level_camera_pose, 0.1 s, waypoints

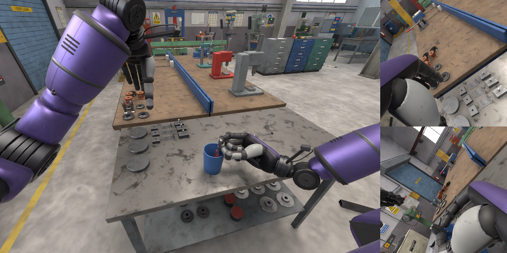R 131 459 531, -100 -3 -5, -5 6 100, 6, tips 29 58 196, 31 103 198, 11 79 109, -18 75 98, -39 73 90. L -181 272 657, 0 100 0, 25 0 -97, 168, tips 26 19 216, 37 -182 218, 7 -183 219, -22 -184 213, -49 -181 180. Camera 601, 0 56 83, 100 0 0
R533615383400497495495506600006t500500500i500500500m500500500r500500500l500500500 L455568414500600500525500403168t500500500i500500500m500500500r500500500l500500500

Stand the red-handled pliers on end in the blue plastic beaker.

R533615383400497495495506600009t501497500i500503500r500500499l501500501
